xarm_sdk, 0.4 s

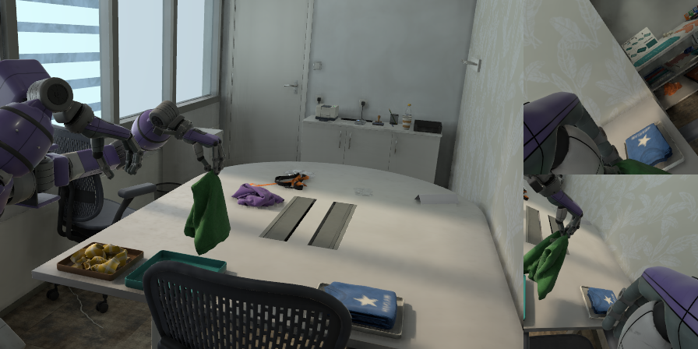R 498 -45 474, 13 16 -98, 60 77 21, 27, tips 15 26 124, 21 68 125, 4 67 125, -13 69 122. L 572 354 390, 34 2 -94, -94 -6 -34, 0, tips 16 -35 125, 20 -50 126, 8 -49 126, -13 -47 122. Base. Camera 1106 -1046 782, -26 93 -26, 96 28 6
right.set_servo_cartesian([498.1, -44.8, 474.1, 167.8, 0.2, 141.7])
right.set_gripper_position(239)
right.move_thumb(14.9, 25.6, 124.4)
right.move_index(21.1, 67.8, 125.4)
right.move_middle(3.8, 67.3, 125.4)
right.move_ring(-12.9, 68.6, 122.0)
left.set_servo_cartesian([572.3, 354.3, 389.7, -159.8, 0.0, -86.1])
left.set_gripper_position(0)
left.move_thumb(15.8, -35.4, 125.2)
left.move_index(19.9, -50.3, 125.5)
left.move_middle(7.9, -49.3, 126.3)
left.move_ring(-12.8, -47.4, 121.8)
base.move(0.0, 0.0, 0.0)

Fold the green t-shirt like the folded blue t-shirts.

right.set_servo_cartesian([501.1, -44.8, 472.7, 167.9, 0.0, 141.8])
right.set_gripper_position(237)
right.move_thumb(14.8, 25.8, 124.3)
right.move_index(20.9, 68.3, 125.5)
left.set_servo_cartesian([575.0, 354.3, 388.3, -160.1, 0.1, -86.0])
left.move_thumb(18.6, -67.9, 111.0)
left.move_index(19.4, -32.4, 117.9)
left.move_middle(4.6, -40.0, 121.1)
left.move_ring(-12.8, -47.2, 121.8)
base.move(1.9, 0.3, 0.0)
